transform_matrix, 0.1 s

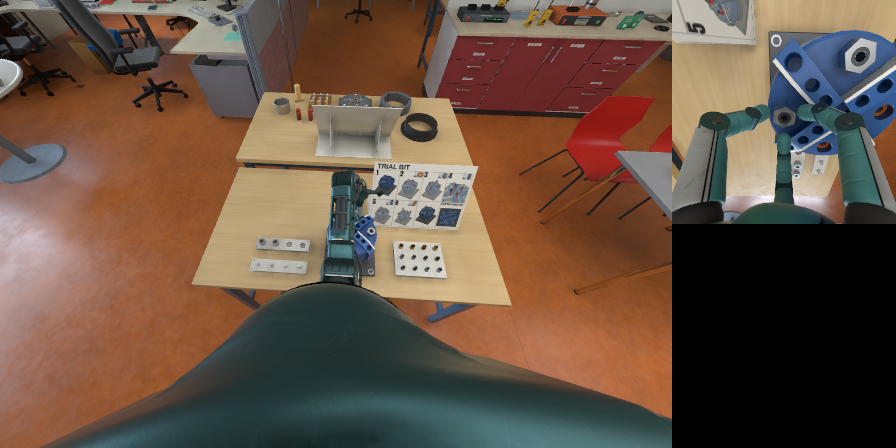R 586 -116 207, 0 0 -100, -79 61 0, 38, tips 0 -27 152, 24 14 152, -24 14 152. Camera 98 -6 917, 53 -5 -85, -9 -100 0
matrix: -0.611 -0.792 -0.001 0.586 -0.792 0.611 -0.003 -0.116 0.004 -0.001 -1.000 0.207; gripper: 0.038; thumb: 0.000 -0.027 0.152; index: 0.024 0.014 0.152; middle: -0.024 0.014 0.152

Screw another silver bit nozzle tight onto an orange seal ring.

matrix: -0.476 -0.879 0.000 0.586 -0.879 0.476 -0.003 -0.116 0.003 -0.001 -1.000 0.204; thumb: 0.000 -0.028 0.152; index: 0.023 0.014 0.152; middle: -0.024 0.013 0.152
